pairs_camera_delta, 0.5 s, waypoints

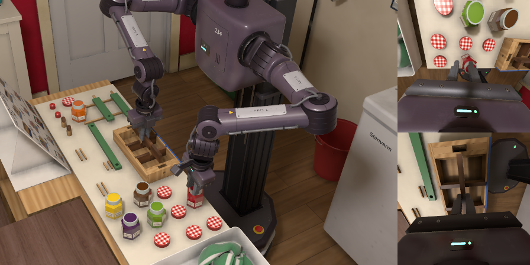R -190 11 1814, -10 72 68, 84 -31 44, 9. L -17 168 1581, -16 65 74, -51 -70 50, 22. Base. Camera 1280, 7 -77 -64

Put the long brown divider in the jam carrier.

R: position x=-1 y=+10 z=+9 rotation rx=-0.1 ry=+0.0 rz=+0.0 grip=-9 | L: position x=+0 y=+0 z=+0 | base forward=+0 left=+0 turn_left=+0.0
